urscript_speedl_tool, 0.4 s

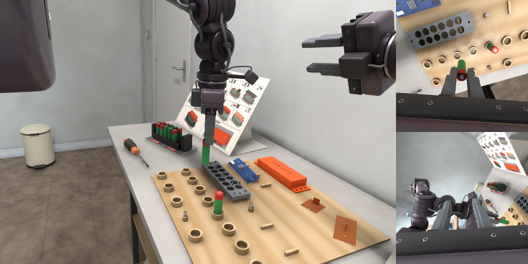R 207 21 489, -50 8 86, 41 90 15, 36. L 36 222 583, 1 100 0, 0 0 -100, 17. Base. Camera 389, 2 34 94, 100 -5 0

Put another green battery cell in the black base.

speedl(in_tool([0.001, 0.001, 0.003, 0.00, 0.00, 0.00]), a=5) # right
rq_move(172) # right
speedl(in_tool([-0.074, -0.258, -0.005, 0.00, 0.00, 0.00]), a=5) # left
rq_move(255) # left
set_base([0.000, 0.000, 0.000])
